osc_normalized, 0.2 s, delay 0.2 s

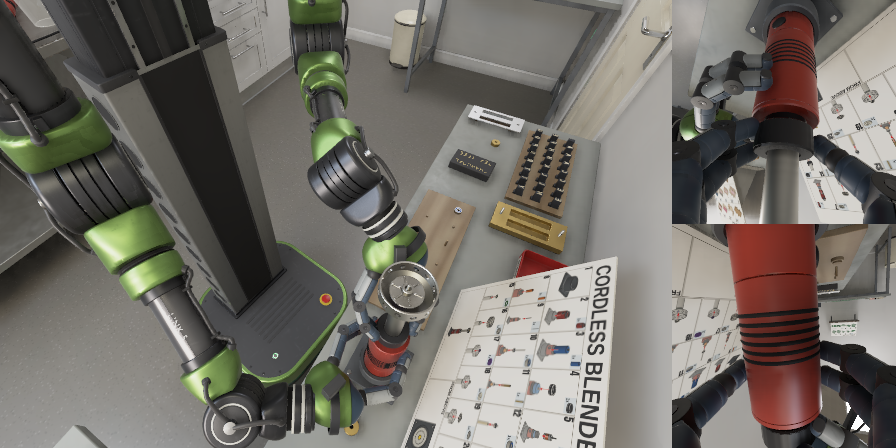R 475 -82 899, 14 98 -14, -99 14 -1, 53, tips 0 -36 146, 12 34 146, -12 34 146. L 474 -73 955, 41 -49 -77, 76 65 0, 40, tips 0 30 145, 12 -28 146, -12 -28 147. Base. Camera 521 -265 1434, -38 47 -79, 78 63 0

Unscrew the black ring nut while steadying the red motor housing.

[-0.003, 0.003, 0.001, 0.007, -0.010, -0.169, 0.39, 0.000, 0.000, 0.000, 0.000, 0.000, 0.000, 0.000, 0.000, 0.000, 0.002, -0.005, 0.001, -0.003, 0.001, 0.331, 0.60, 0.000, 0.000, 0.000, 0.000, 0.000, 0.000, 0.000, 0.000, 0.000, 0.000, 0.000, 0.000]
